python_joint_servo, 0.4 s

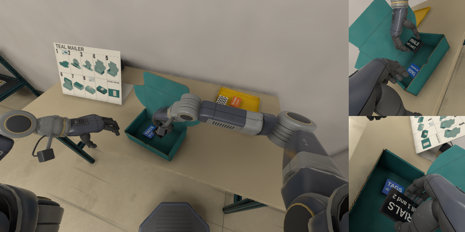R joints 23 67 -89 98 51 -60 27, 453 53 962, 0 0 -100, 63 77 0, 48, tips 15 15 124, 21 78 125, 4 78 125, -12 78 122, -28 74 109. L joints 98 76 -92 116 105 -60 -45, 367 262 1018, 7 -10 -99, -56 82 -12, 76, tips 15 -1 124, 21 -92 125, 4 -93 125, -13 -92 121, -28 -94 107. Torso joints 637. Base. Head 0 52. Camera 108 1 1491, 61 0 -79, 0 -100 0
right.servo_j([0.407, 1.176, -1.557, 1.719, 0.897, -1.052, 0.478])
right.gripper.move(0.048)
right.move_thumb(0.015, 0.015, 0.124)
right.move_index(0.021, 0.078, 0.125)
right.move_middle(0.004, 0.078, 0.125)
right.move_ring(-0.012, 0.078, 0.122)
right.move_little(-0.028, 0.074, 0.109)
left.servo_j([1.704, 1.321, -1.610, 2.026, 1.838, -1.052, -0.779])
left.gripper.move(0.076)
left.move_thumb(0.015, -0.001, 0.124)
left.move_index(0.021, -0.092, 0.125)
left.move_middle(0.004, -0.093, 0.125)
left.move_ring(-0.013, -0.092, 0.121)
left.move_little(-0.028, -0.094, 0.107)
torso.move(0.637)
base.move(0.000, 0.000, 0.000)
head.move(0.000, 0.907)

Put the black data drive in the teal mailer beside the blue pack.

right.servo_j([0.416, 1.101, -1.635, 1.664, 0.816, -0.964, 0.472])
right.gripper.move(0.033)
right.move_thumb(0.018, 0.052, 0.113)
right.move_index(0.020, 0.056, 0.120)
right.move_middle(0.004, 0.067, 0.123)
right.move_ring(-0.012, 0.073, 0.121)
left.servo_j([1.703, 1.323, -1.607, 2.026, 1.840, -1.053, -0.777])
left.move_ring(-0.013, -0.093, 0.121)
left.move_little(-0.028, -0.094, 0.108)
torso.move(0.636)
